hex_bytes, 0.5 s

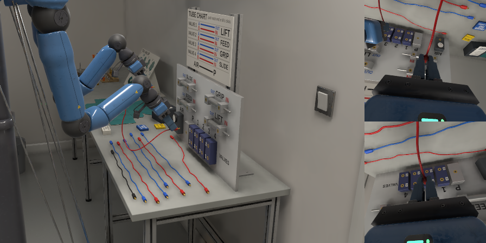R -31 565 1663, 54 82 19, -35 0 94, 10. L -140 425 1801, 54 82 21, -36 0 93, 10. Base. Camera 734, 1 31 95, 100 -2 0

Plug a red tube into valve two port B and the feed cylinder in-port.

7F880FC647FF8017F0FFF74A7EC8AE7FC804816FEB800800800
